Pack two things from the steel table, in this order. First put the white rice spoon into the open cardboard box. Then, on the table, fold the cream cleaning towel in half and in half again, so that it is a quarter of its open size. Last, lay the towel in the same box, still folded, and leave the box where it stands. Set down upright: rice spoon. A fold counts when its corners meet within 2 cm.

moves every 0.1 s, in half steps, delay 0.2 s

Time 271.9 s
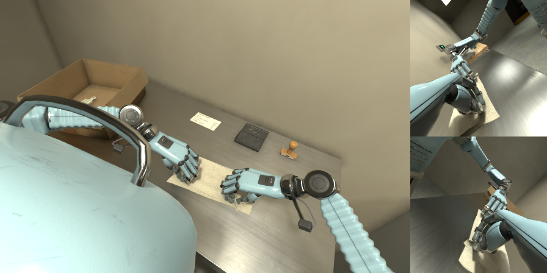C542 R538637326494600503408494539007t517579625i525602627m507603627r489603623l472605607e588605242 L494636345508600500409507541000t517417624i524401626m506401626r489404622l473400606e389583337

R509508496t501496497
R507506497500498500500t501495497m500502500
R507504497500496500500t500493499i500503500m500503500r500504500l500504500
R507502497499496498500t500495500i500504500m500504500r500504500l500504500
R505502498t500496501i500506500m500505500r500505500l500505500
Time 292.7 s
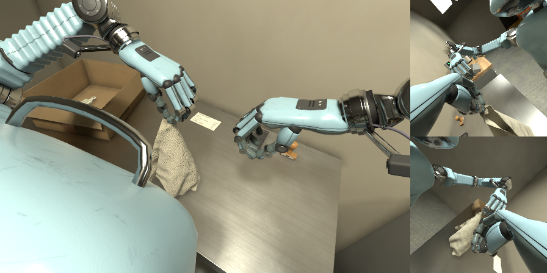C542 R533570315497600502412496548000t516578624i524590626m506591626r489594622l472597606e591570245 L487569339505600501412504548000t517417624i524401626m506401626r489404622l473400606e394561337

R553522466500514500500t500492504i502515501m500515501r500512500l500512501 L517444495500492500500
R561526460500516500500t500490502i501521501m500516501r500516500l500516500 L517436495500490500500
R564528461500516500500t500495500m500514500r500512500l501512500 L518434496500490500500
R564528461499518498500t500494500r500507500l500507499 L519434494500490500500
R563532464497520499500t500498500r500503500l500503499e496492412 L526442491500488500500
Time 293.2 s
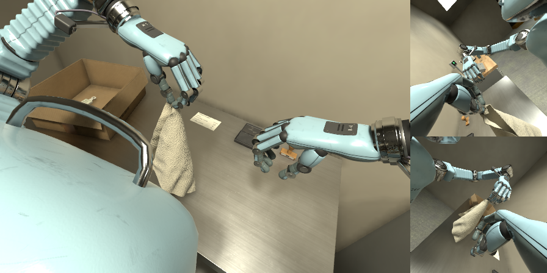C542 R545575307497600503418496557021t516570627i525608628m507607627r489608623l472611607e594573231 L491557339505600501409504542000t517417624i524401626m506401626r489404622l473400606e399557340

R557538466498520501500t500496500 L535452485500486500500
R552542473500522500500t500502498 L542466477500484500500e526470500
R548544479499524498500t500501498 L547476473502484499500
R541546480499522498500 L551486471502484499500
R538546483500522500500 L551494471499484498500
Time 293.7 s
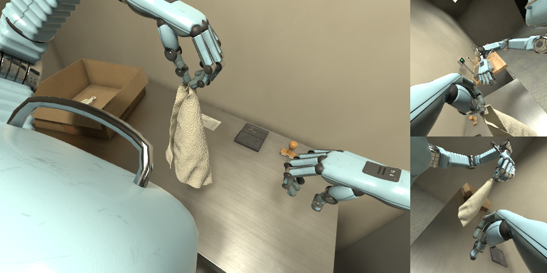C542 R561585299497600503431496572030t516566627i525612627m507612627r488613622l472616606e592572207 L500544335504600502405503530000t517417624i524402626m506401626r489404622l473400606e409550341

R532540488500520500500 L545496474499484498500
R526534489497518499500e478474466 L538496477502486499500
R524532490497516499500e492510477 L537494479502488499500
R529538487500518500500 L542494477499488498500
R533542486500520500500 L547494473499486498500
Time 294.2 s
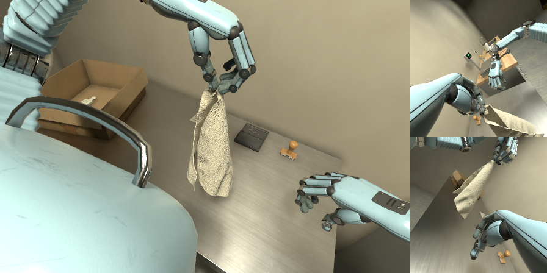C542 R570596295498600503446497584030t516565627i525612627m507612627r488613622l472616606e585563192 L512542328503600503401503516000t517417624i524402626m506401626r489404622l473400606e416544341

R529536487500518500500 L540496476502488499500
R520524491500514500500 L528496483502492499500
R509512496 L512498493499494498500
L502500499499498498500
L498500501
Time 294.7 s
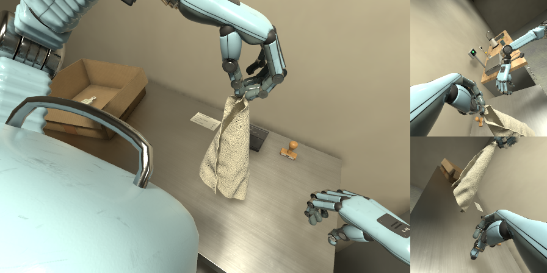C542 R577605292498600504460496591030t516565627i525612627m507612627r489613622l472616606e584575186 L523540322503600503400503506000t516417624i524402626m506401626r489404622l473400606e424539341

hold
hold
hold
hold
hold
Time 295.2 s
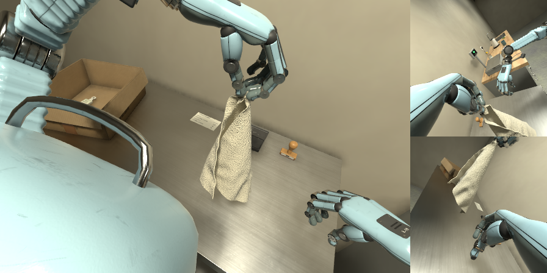C542 R577605292498600503459496591030t516565627i525612627m507612627r489613622l472616606e584575186 L523541322504600503400503506000t516417624i524402626m506401626r489404622l473400606e425539341

hold
hold
hold
hold
hold
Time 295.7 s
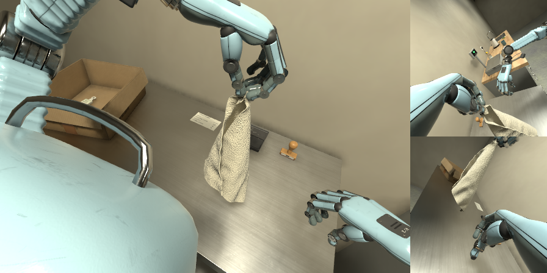C542 R577605292498600503459496591030t516565627i525612627m507612627r489613622l472616606e584575186 L523541322504600503400504506000t516417624i524402626m506401626r489404622l473400606e424539341

hold
hold
hold
hold
hold
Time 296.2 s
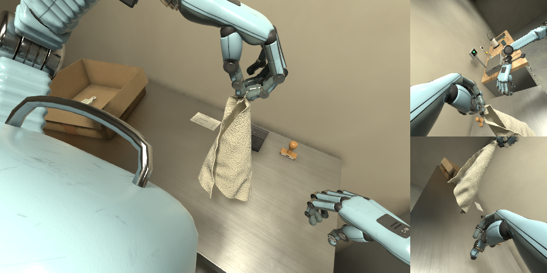C542 R577605292498600503459496591030t516565627i525612627m507612627r489613622l472616606e584575186 L523541322504600503400504506000t516417624i524402626m506401626r489404622l473400606e424539341

hold
hold
hold
hold
hold
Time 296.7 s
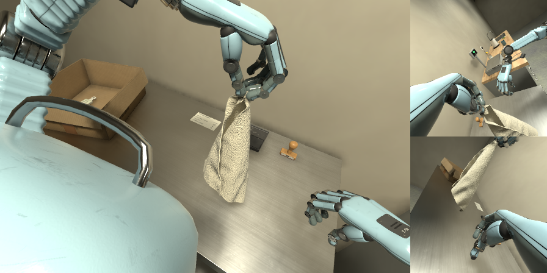C542 R577605292498600503459496591030t516565627i525612627m507612627r489613622l472616606e584575186 L523541322504600503400504506000t516417624i524402626m506401626r489404622l473400606e424539341

hold
L501518517e490508502
L501538537e482522508
L498556551e480534513
R500500500 L499568557e480540515
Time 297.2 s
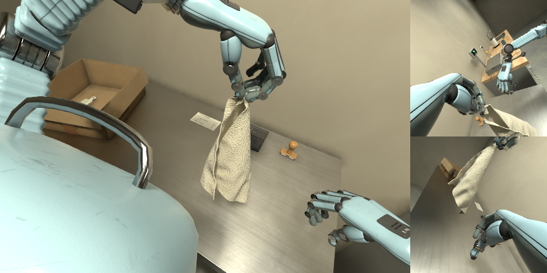C542 R577605292498600503459496591030t516565627i525612627m507612627r489613622l472616606e584575186 L523543325504600503400503506000t516417624i524402626m506401626r489404622l473400606e424539341

L500574559e478542514
L502576558
L499576557
L499576557
L500576559
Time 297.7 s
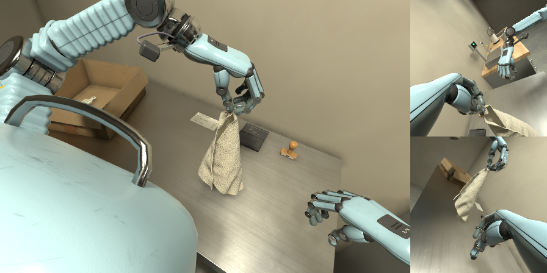C542 R578605292498600503459496591030t516565627i525612627m507612627r489613622l472616606e584575186 L523563340504600503400504506000t516417624i524402626m506401626r489404622l473400606e418550345

R496500502t500498500i500502500m500502500r500502500l500502500 L500576559
R486504508 L499576557e494534507
R473508514r500502500 L501576556e494534507
R463512521 L501574556e500534504
R457516526 L501572556
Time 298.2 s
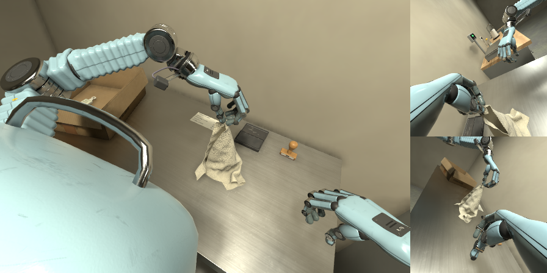C542 R576606293498600503459496591033t516564627i525614627m507614627r488614622l472617606e584575187 L523584357504600503400503506000t516417624i524402626m506401626r489404622l473400606e415562347

R455516526e497448519 L499566553
R457516526e496446521 L499564548
R460514524e504478520 L499564548
R462512523 L499566553
R466512522 L500560546
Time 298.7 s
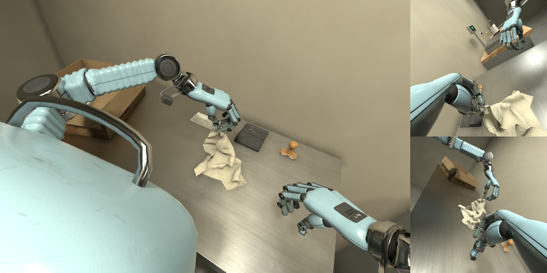C542 R564610300499600503460497591033t516564627i525614627m507614627r488615622l472618606e584563191 L523603371504600503400503506000t516417624i524402626m506401626r489404622l473400606e416572349

R473510518 L500546535
R481504511 L500526520
L499510507
hold
R499500498 L499498498
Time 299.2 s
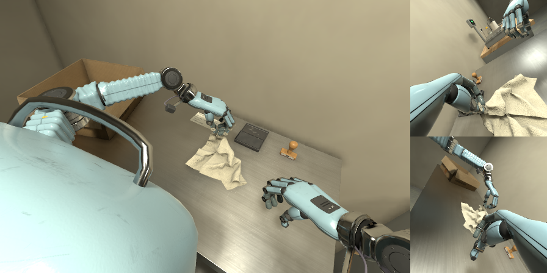C542 R557612305499600503459497591033t516564627i525614627m507614627r488615622l472618606e588570196 L524615381504600503400504506000t516417624i524402626m506401626r489404622l473400606e420580351

hold
R500500500
R497500503500502500500
R483504521500510500500
R468508540499518498500
R452510560499524498500
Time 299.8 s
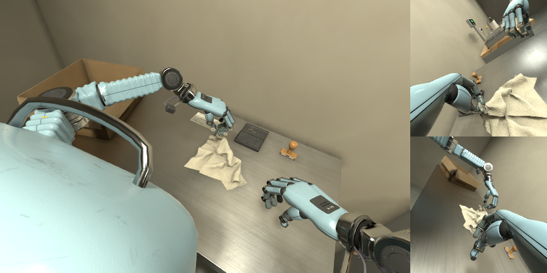C542 R557613305498600503460496592033t516564627i525614627m507614627r488615622l472618606e588570197 L523615381504600503400503506000t516417624i524402626m506401626r489404622l473400606e419580351

R444512571500530500500
R440510577502532499500 L500500500
R440510577502532499500
R440510577502532499500
R440510577502532499500
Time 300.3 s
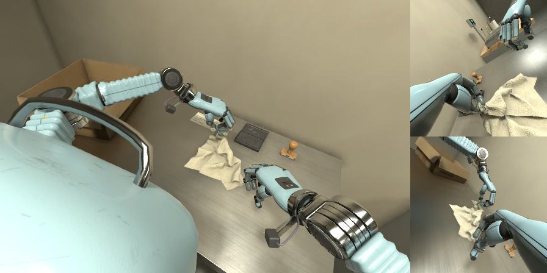C542 R545616321499600502483498598033t516564627i525614627m507614627r488615622l472618606e594584221 L523615381504600503400503506000t516417624i524402626m506401626r489404622l473400606e419580351

R439512575502532499500
R441516574502532499500
R445522568500530500500
R450528561500526500500
R459534555502524499500
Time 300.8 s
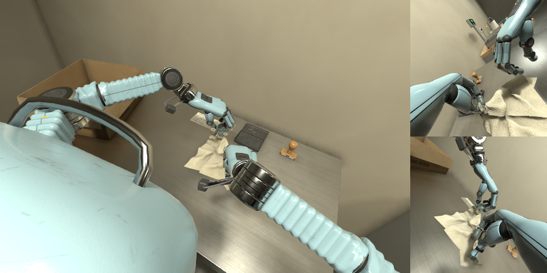C542 R529620341500600502513498599033t516564627i525614627m507614627r488615622l472618606e584595260 L524615381504600503400503506000t516417624i524402626m506401626r489404622l473400606e420580351

R464538548501520497500
R471534539502516499500
R480526529502514499500
R489514514
hold
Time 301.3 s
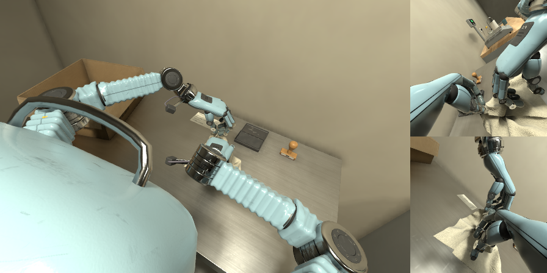C542 R518628356500600501533498594033t516564627i525614627m507614627r488615622l472618606e569601279 L524615381504600503400503506000t516417624i524402626m506401626r489404622l473400606e420580351

hold
hold
hold
R503510501500508500500
R507524501500520500500
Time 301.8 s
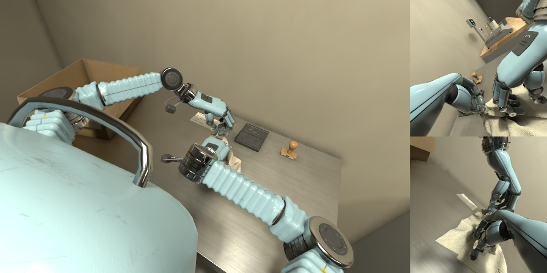C542 R517630358501600502536498593033t516564627i525614627m507614627r488615622l472618606e566602281 L524615381504600503400504506000t516417624i524402626m506401626r489404622l473400606e420580351

R506532499500520500500
R504530498500512500500
R502522499
R500512500
hold
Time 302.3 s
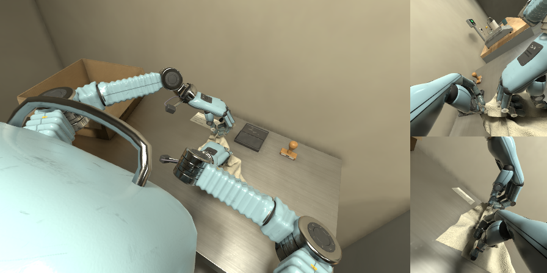C542 R518636358501600502547498588033t516564627i525614627m507614627r488615622l472618606e563606283 L523615381504600503400504506000t516417624i524402626m506401626r489404622l473400606e420580351

Ri500501501
Ri500502501m500501501
hold
R501506497
Rt500501500i500500501m500500501r500499500l500498500
R502508499t500502500i500499500r500494500l500494500
Rt500505500i500497500m500498500
R499508498t501508499i500495500m500497500r500495500l500496500
